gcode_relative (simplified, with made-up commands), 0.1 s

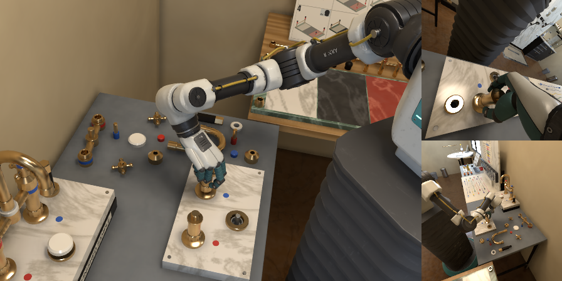R 290 -347 88, 0 0 -100, -37 93 0, 35, tips 15 21 124, 23 72 125, 6 71 125, -10 40 66, -21 39 60. Base. Camera 701 304 938, -39 -62 -69, -88 46 8

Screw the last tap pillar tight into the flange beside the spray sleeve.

G91 G1 X0.0 Y0.0 Z0.0 A0.0 B0.0 C0.0 S27.9
M100 (thumb) 0.0 1.1 0.0
M100 (index) 0.0 -2.0 0.0
M100 (middle) 0.0 -1.4 0.0
